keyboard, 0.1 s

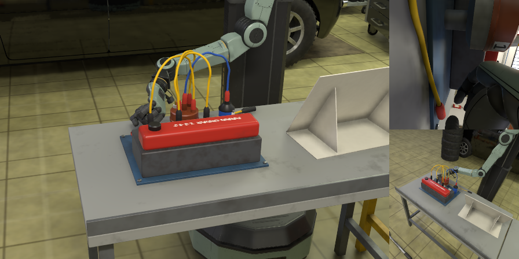R -184 803 1563, -71 54 -45, 47 -11 -87, 13, tips 22 34 128, 23 79 131, 7 52 89, -13 49 80. Base. Camera 843, 1 46 89, 100 -2 0

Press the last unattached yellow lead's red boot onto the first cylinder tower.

> a1 f8 s1
